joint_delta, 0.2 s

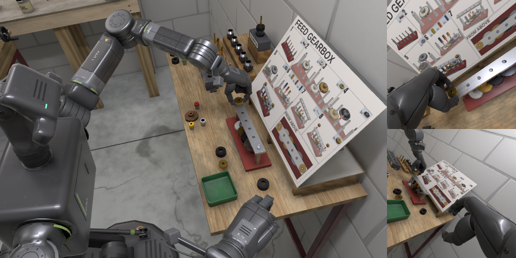R joints 88 70 -60 118 -91 42 -173, 517 -189 165, 37 34 -86, 64 59 50, 51, tips 15 14 124, 23 79 126, 6 79 125, -10 40 66, -21 39 59. L joints 133 48 -117 98 82 -63 55, 588 249 109, 0 0 -100, -100 -5 0, 11, tips 16 -29 124, 15 -67 125, 7 -44 64, -10 -41 57, -22 -41 52. Torso joints 184. Base. Camera 404 -448 782, 2 67 -74, 98 -14 -10

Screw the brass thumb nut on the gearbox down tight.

R499500499500499499500500t500501500i500501499m500499500r500500500l500500499 L454542551457621567183489t500489497i502514496m500500499r500500500l500499498 T501 B500500500
